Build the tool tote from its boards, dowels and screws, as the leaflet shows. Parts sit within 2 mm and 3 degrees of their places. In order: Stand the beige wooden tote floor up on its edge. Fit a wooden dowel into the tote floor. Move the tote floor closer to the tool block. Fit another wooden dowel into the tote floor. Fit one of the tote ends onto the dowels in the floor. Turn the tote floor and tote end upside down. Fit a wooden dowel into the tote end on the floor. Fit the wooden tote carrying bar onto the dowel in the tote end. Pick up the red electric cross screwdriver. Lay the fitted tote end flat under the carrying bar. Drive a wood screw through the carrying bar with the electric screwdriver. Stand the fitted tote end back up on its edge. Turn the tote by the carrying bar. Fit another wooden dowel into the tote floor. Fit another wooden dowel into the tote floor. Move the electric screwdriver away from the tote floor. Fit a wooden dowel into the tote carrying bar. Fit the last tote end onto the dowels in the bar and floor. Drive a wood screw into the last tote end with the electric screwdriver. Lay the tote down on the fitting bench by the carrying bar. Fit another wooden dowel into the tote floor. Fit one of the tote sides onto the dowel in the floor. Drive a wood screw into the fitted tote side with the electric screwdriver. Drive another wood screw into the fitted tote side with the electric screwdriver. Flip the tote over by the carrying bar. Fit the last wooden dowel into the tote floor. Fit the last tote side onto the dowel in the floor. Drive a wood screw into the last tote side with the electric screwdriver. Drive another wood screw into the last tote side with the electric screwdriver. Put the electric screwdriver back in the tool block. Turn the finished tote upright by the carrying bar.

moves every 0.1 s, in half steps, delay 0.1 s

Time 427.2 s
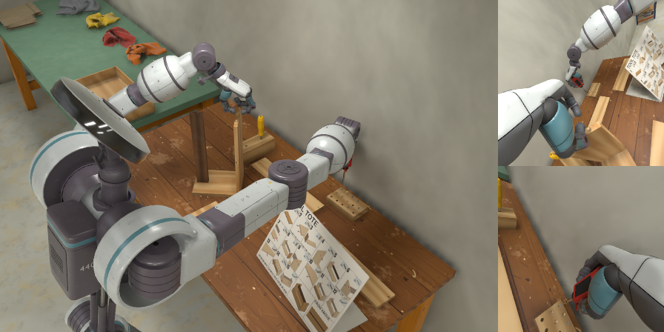C541 R591821635503600497534501594034t507529651i531580653m506588654e527745515 L489770637500600501400500509006t524461633i527423635m509446593e362762621

hold
hold
hold
R500498500
R498504499
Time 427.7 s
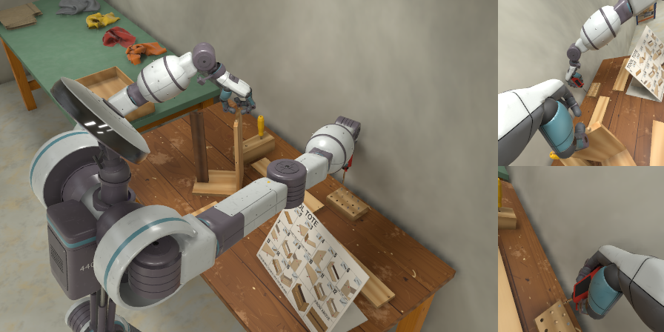C541 R591822635503600497534501594034t507529651i531580653m506588654e526745516 L489770637500600501400500509006t524461633i527423635m509446593e362762621

R495512496
R495516496
R497514498
R500512500
R502510501
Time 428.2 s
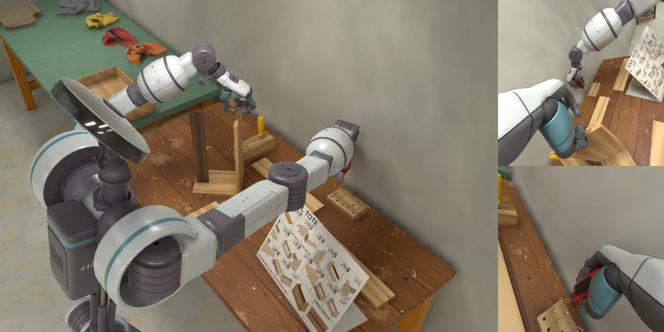C541 R591825634503600497534501594034t507529651i531580653m506588654e527747514 L489770637500600501400500509006t524461633i527423635m509446593e362762621

R500510503
R500508500e454510535
Rt511547483m501482494e465506527
R498504499
hold
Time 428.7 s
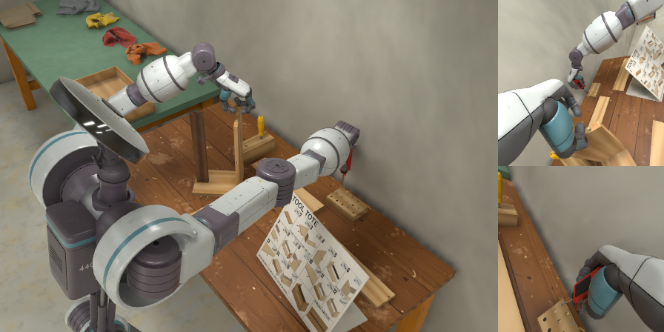C541 R590827635503600498534501594034t506529651i531579653m507588654e518749521 L488770637500600501400500509006t524461633i527423635m509446593e362761620

hold
hold
hold
R500484500t515546484m499481494e542490474
R500470500e561480458
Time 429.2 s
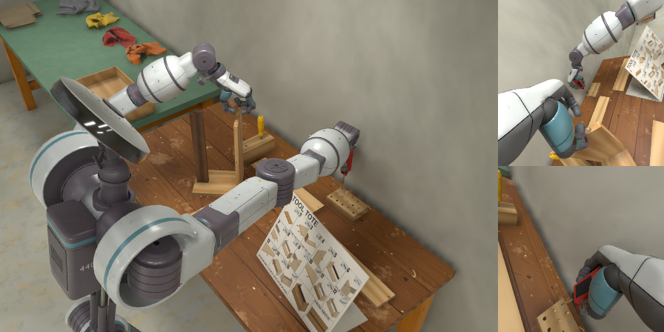C541 R591827635503600497534502594033t504530651i531579653m508589654e518749521 L489770637500600501400500509006t524461633i527423635m509446593e363762620

R504456498e557474460
R500458497e539474474
R498460499e530476480
R499460502e522476487
R499474502e512486494
